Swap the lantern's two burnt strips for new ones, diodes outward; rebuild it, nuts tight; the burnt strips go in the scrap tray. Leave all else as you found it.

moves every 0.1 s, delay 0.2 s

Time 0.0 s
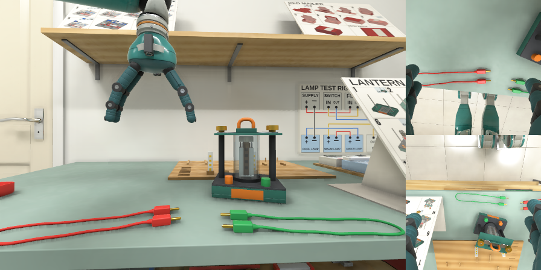C500 R544447287500600500401500489126t500425646i512574647m488574647e599409242 L471489330500600500599500511126t500575645i512426647m488426647e408443292 E494500

hold
R500498500 L500497500
R500492499e500492498 L500491500e500499501
R500484498501500500500e500484496 L500483499501500500500e501495501
R500478498e499478495 L500477499e502488499
R500473498501500500500e498476495 L500472499501500500500e504483498
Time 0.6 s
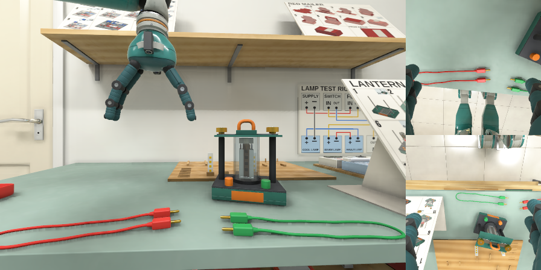C500 R544446287500600500401500489126t500425646i512574647m488574647e599410241 L471488329500600500599500511126t500575645i512426647m488426647e408445292 E494500

R500473499e498475495 L500472500e504481497
R500475499e498475495 L500474500e504479495
R500478499e499476495 L500477499e504479494
R500479499501500500500e499476494 L500478499501500500500e504479493
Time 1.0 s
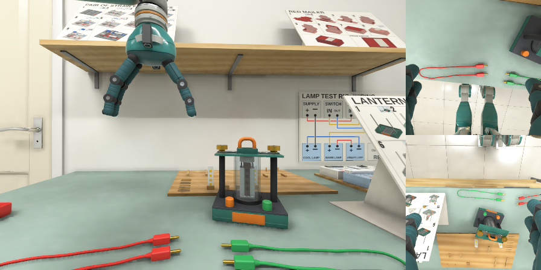C500 R544445285500600502401500489126t500425646i512574647m488574647e599410237 L471487328500600502599500511126t500575645i512426647m488426647e409448290 E494500

R500479499e500476494 L500479499e504478492
R500480498e500476495 L501480499e505478491
R501480499e500476496 L500480500e506478490
R500480500e499476496 L500480500e508478488
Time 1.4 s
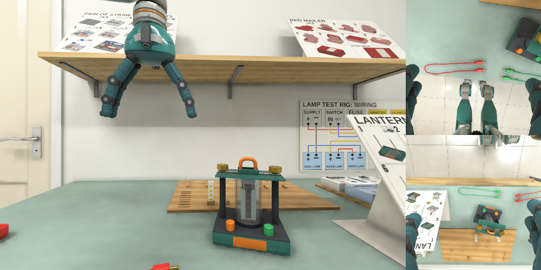C500 R544447283500600503401500489126t500425646i512574647m488574647e598411234 L471488326500600503599500511126t500575645i512426647m488426647e411450285 E494500

R500481501e499478499 L500482500e510478487
R500485503499500500500e499481501 L500487501499500500500e511482486
R500492505e498486503 L500496502e512488487
R499501507498500500500e498495506 L500505503498500500500e509499494
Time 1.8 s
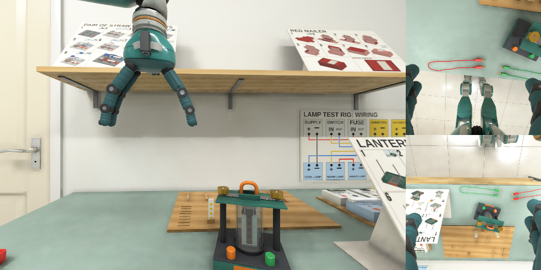C500 R545451281500600502401500489126t500425646i512574647m488574647e598414231 L472492325500600502599500511126t500575645i512426647m488426647e414453279 E494500

Re500501506 L499507502
hold
L500495501
L501494499
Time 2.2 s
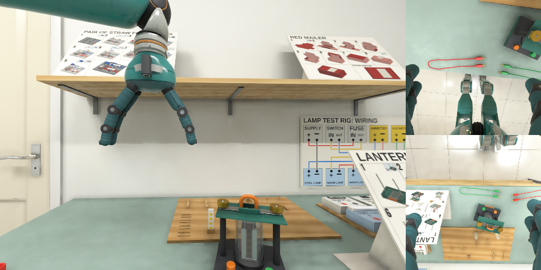C500 R544457284500600499401500489126t500425646i512574647m488574647e596416234 L471500326500600499599500511126t500575645i512426647m488426647e418457276 E494500

E501501
E513516
E535543
E556570
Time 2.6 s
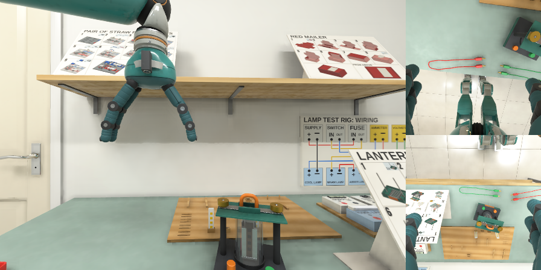C500 R545456283500600500401500489126t500425646i512574647m488574647e597416233 L472499326500600500599500511126t500575645i512426647m488426647e418457277 E494500

E566581
E557570
hold
hold
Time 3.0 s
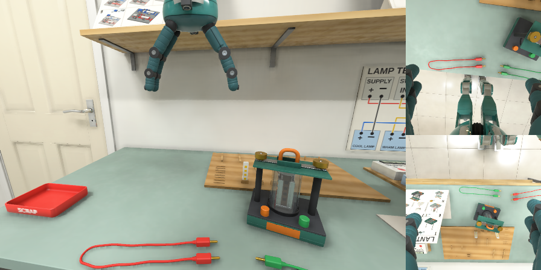C516 R555450270500600500401500512126t500425646i512574647m488574647e595410210 L494493328500600500599500489126t500575645i512426647m488426647e431451292 E507516

hold
hold
hold
R500500500
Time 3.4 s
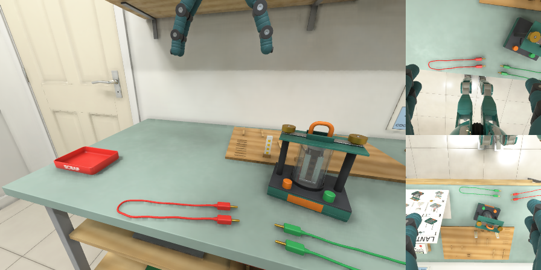C522 R559448265500600500402500520126t500425646i512574647m488574647e593407201 L503490328500600500598500480126t500575645i512426647m488426647e436448298 E512522

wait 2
R500499500500500501500
R499499500501499502500
R499499501503498503500e502500494
R498499502504497504500
R497499502505496506500e503501490
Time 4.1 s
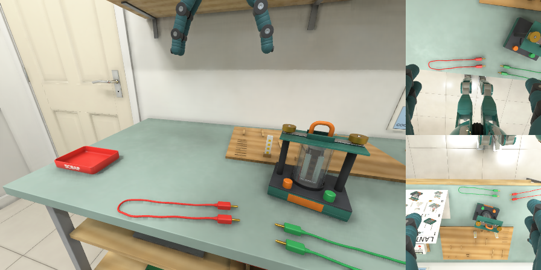C522 R559447265499600501402499520126t500425646i512574647m488574647e594408201 L503490328500600500598500480126t500575645i512426647m488426647e436448298 E512522

R497499503507496507500e504501488
R496497504508495508500e505502486
R495494505510494510500e506503485
R495495506511494511500e508505485
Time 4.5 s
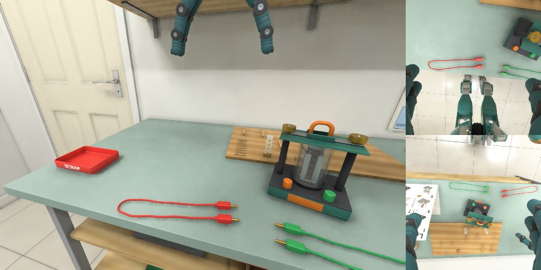C522 R557447266490599508402489514126t500425646i512574647m488574647e595408197 L503490328500600500598500480126t500575645i512426647m488426647e437448298 E512522

R494492507513493512500e510506483
R493490508515493513500e510507482
R494488509517493513500e511509482
R495486511518493514500e513512482
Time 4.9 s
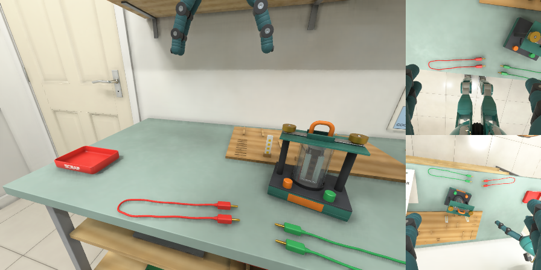C522 R554444269473594522404472502126t500425646i512574647m488574647e598410190 L503490328500600500598500480126t500575645i512426647m488426647e436448297 E512522

R495481511520493515500e513513481
R496479512522494515500e514515482
R498476512524496515500e515517483
R500474512524497515500e516519485
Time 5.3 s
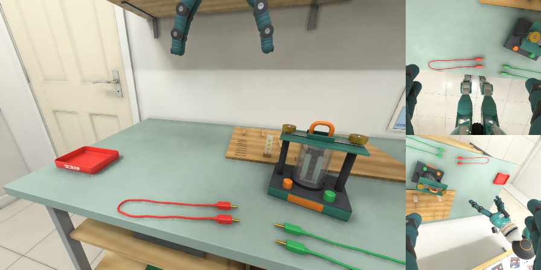C522 R551438274452577541413455482126t500425646i512574647m488574647e603414183 L503490328500600500598500480126t500575645i512426647m488426647e436448298 E512522

R502473513525498515500e517520488
R505473513525500515500e517521491
R509472513525503515500e517523493
R512474514524505515500e517524497
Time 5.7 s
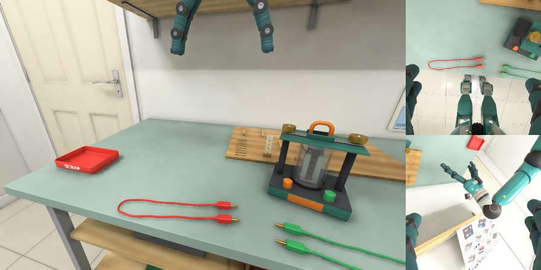C522 R551426280435545561425447460126t500425646i512574647m488574647e610422177 L503490328500600500598500480126t500575645i512426647m488426647e436448298 E512522

R514477515522507514500e516523501
R515481516520510513500e515522504
R516487517517512511500e515521508
R516494518513513509500e514520513
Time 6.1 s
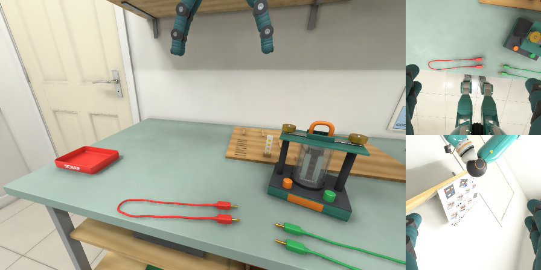C522 R555414287434506575434449445126t500425646i512574647m488574647e617432175 L503490328500600500598500480126t500575645i512426647m488426647e436448298 E512522

R515501519510514508500e512517515
R512510521506515506500e511516517
R508516521502516503500
R505526522496516502500
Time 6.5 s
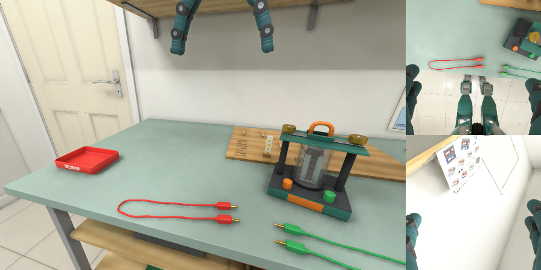C522 R563411295450482584431450448126t500425646i512574647m488574647e623440180 L503490328500600500598500480126t500575645i512426647m488426647e436448298 E512522

R505537524487512512500e505506525
R507547527475506529500
R506554527466503545500
R502557523464502548500e500502521
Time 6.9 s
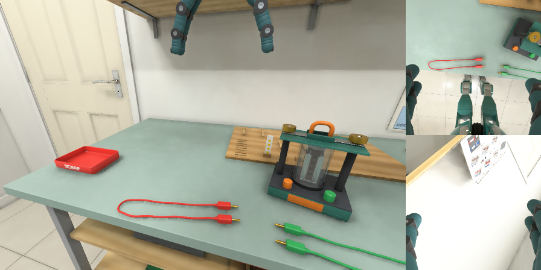C522 R566421304469483594426442466126t500425646i512574647m488574647e626445190 L503490328500600500598500480126t500575645i512426647m488426647e436448298 E512522

R499555518466504546500e501500521
R496554513466507543500e499499521
R496555511466509540500e498500522
R496553508466511537500e498500521
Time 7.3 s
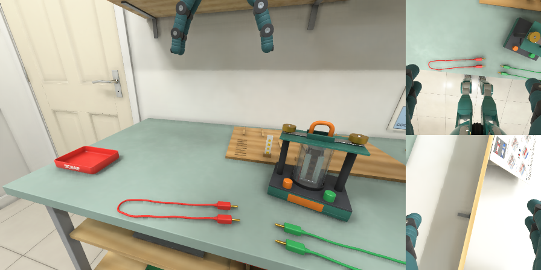C522 R567445314475514596481402510126t500425646i512574647m488574647e627446199 L503490328500600500598500480126t500575645i512426647m488426647e436448298 E512522

R496552504466513533500e497498520
R494552499466514526500e495496522
R493551493467514516500e493493524
R493549487468511506500e490491527
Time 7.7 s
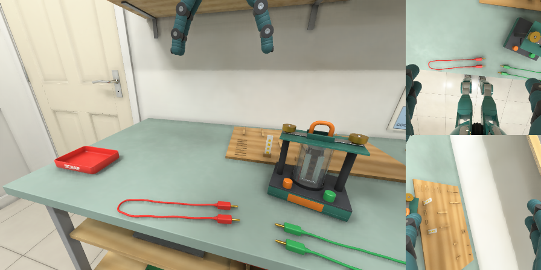C522 R565469318472547584539425554126t500425646i512574647m488574647e626446208 L503490328500600500598500480126t500575645i512426647m488426647e436448298 E512522

R495545482468508499500e488489528
R497535479471507496500e487486524
R499529476473506494500e487486521
R501523475476505493500e487486518
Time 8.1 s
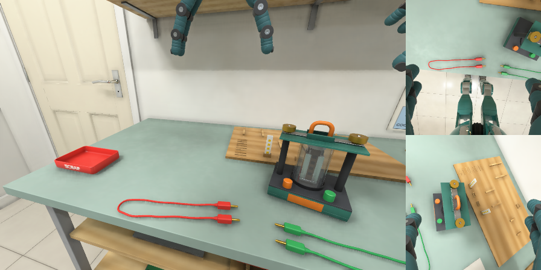C522 R563491312477578558558463573126t500425646i512574647m488574647e622442219 L503490328500600500598500480126t500575645i512426647m488426647e436448298 E512522

R501516476479505494500e487487516
R502512477481504494500e488489514
R503508479483504494500e488489512
R503504482486503495500e489489509
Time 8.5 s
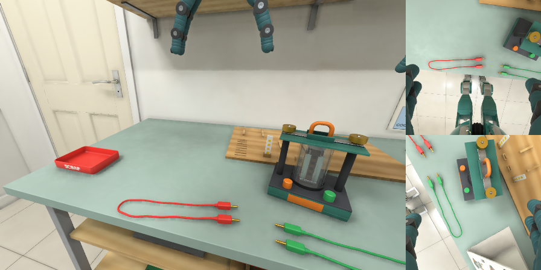C522 R563502301488595527562485577126t500425646i512574647m488574647e617436227 L503490328500600500598500480126t500575645i512426647m488426647e436448298 E512522

R502503485489502495500e491492508
R502502488491502496500e493494507
R501500492493502497500e495494504
R501500495
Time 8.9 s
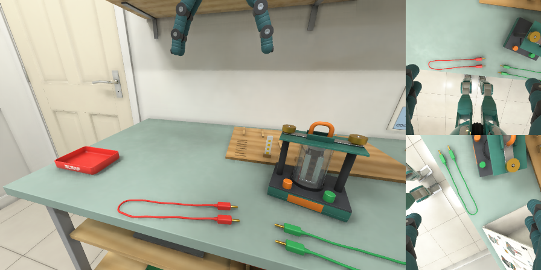C522 R565505292497600507565497576126t500425646i512574647m488574647e612432231 L503490328500600500598500480126t500575645i512426647m488426647e437448297 E512522

hold
R500500499499500500500
R500501500
hold
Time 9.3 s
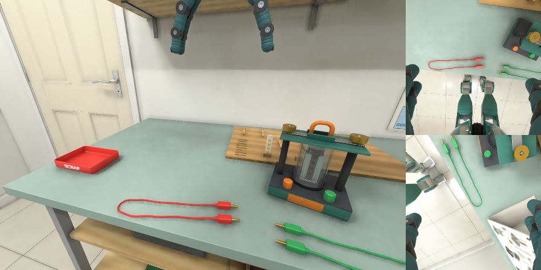C522 R565504289500600501566500575126t500425646i512574647m488574647e611430232 L503490328500600500598500480126t500575645i512426647m488426647e436448298 E512522

hold
B506500498
B519500495
B535500491
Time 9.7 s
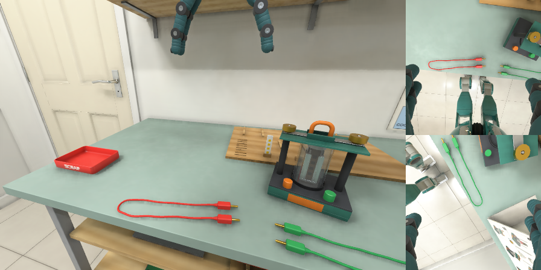C522 R565505289500600500566500575126t500425646i512574647m488574647e611431232 L503490328500600500598500480126t500575645i512426647m488426647e436448298 E512522

B548500488
B553500486
B550500487
B541500489
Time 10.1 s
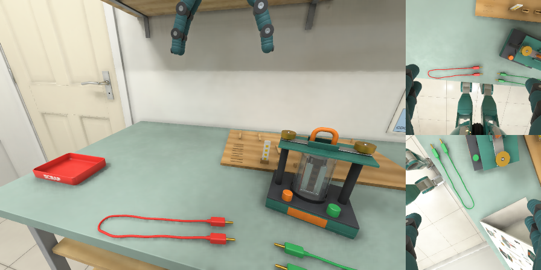C522 R565505289500600500566500575126t500425646i512574647m488574647e611431233 L503490328500600501598500480126t500575645i512426647m488426647e437448298 E512522

B527500493
hold
hold
hold
